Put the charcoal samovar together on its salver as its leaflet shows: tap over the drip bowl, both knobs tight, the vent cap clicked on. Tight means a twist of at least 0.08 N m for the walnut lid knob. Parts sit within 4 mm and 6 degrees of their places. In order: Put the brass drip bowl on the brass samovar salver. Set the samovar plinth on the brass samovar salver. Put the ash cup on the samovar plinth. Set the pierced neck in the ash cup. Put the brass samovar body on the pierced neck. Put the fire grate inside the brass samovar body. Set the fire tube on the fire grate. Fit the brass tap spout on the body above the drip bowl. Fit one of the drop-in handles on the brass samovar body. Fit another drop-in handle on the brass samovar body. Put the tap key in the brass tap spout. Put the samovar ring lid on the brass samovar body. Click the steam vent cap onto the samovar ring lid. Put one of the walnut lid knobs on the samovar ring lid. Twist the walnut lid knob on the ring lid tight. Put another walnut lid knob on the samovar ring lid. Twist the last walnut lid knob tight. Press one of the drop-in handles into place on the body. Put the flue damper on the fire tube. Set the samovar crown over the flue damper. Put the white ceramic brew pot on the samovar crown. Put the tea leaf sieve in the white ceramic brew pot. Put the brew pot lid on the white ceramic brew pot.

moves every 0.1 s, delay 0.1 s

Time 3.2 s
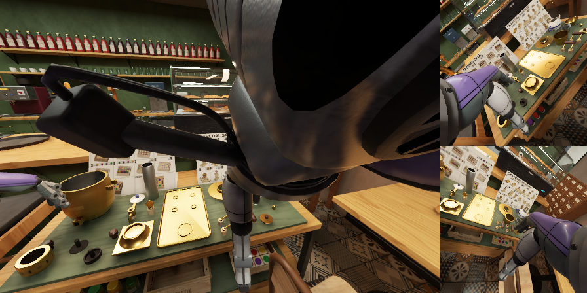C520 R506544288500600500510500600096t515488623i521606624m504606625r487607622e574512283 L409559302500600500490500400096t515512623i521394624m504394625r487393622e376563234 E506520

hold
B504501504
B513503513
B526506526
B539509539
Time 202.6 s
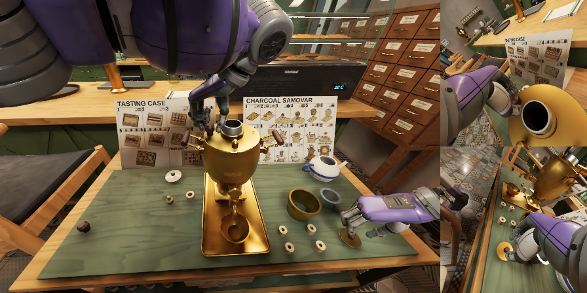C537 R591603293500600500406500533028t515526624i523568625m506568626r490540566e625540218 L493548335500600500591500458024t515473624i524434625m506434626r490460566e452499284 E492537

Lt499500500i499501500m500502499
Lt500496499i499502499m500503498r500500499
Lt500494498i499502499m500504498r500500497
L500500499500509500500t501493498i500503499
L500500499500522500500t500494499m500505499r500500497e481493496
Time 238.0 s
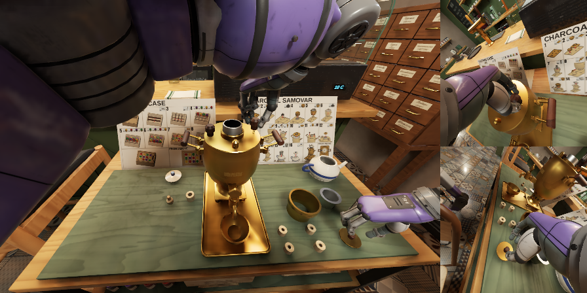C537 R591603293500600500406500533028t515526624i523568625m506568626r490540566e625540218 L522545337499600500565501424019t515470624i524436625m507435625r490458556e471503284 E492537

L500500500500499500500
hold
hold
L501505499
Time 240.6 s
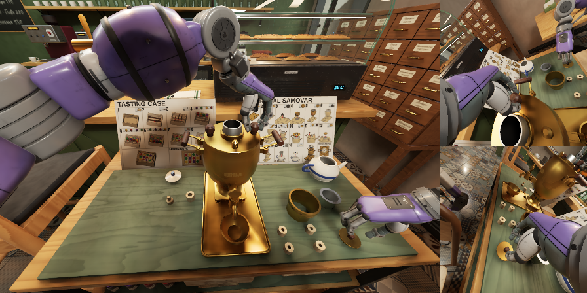C537 R591604293500600500406500533028t515526624i523568625m506568626r490540566e625540218 L522549337500600501410501456019t515470624i524435626m506436625r490457557e438520290 E492537

hold
hold
L500499500499498500500i499505499m500501499
L501499500499493501500t500498500i500502500m500501500
L501499500499475501500t500501500i500499500m500499500
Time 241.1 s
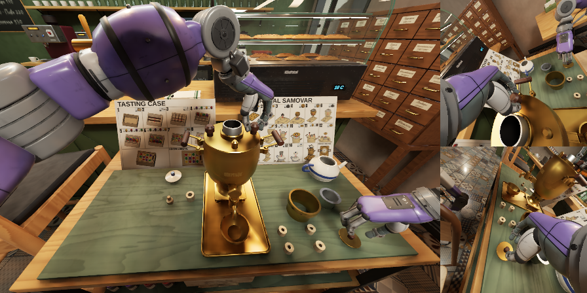C537 R591604293500600500406500533028t515526624i523568625m506568626r490540566e625540218 L522549337500600500412500452020t515470624i524435626m506435625r490457557e438520290 E492537

L501499499500457500500
L501499499501446500500t501501500i500498500m500498500e509469493
L501499499500442500500t501502500i500497500m500497500
L502499499500440500500t500503500i500496500m500497500
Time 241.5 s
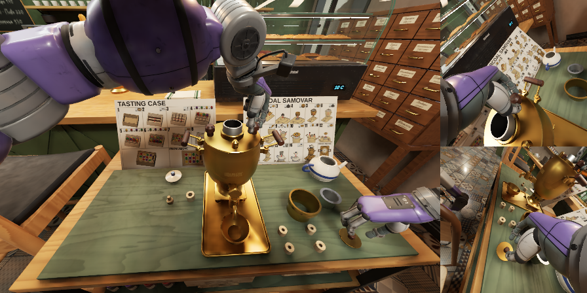C537 R591603293500600500406500533028t515526624i523568625m506568626r490540566e625540218 L522548337500600499464499407024t515472624i524433626m506433625r490457557e442508288 E492537

L502500500501439500500t500503500r500501502e550479495
L502500501501437501500i500499500r500501505
L502499500500436501500r500501505
L502500499500452501500t500501500i499501499r500501505
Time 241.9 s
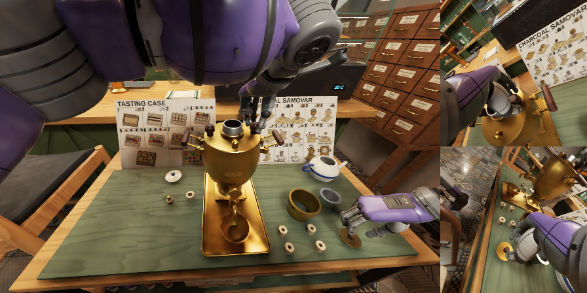C537 R591603293500600500406500533028t515526624i523568625m506568626r490540566e625540218 L522548337500600500549499413029t515475624i524430626m506431625r490458561e465504286 E492537

L501501499500477501500r500502504
Lr500502504
Lr500501502
L501500499500500500500
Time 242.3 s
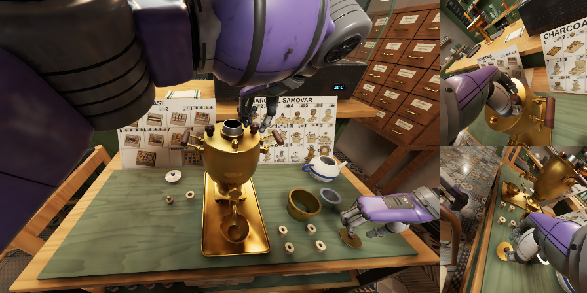C537 R591603293500600500406500533028t515526624i523568625m506568626r490540566e625540218 L522548337500600500566500425029t515475624i523431625m506431625r490460566e471505285 E492537

hold
Lt500497500i500502500m500503500
Lt500495500i500504500m500505500
Lt500495500m500505500
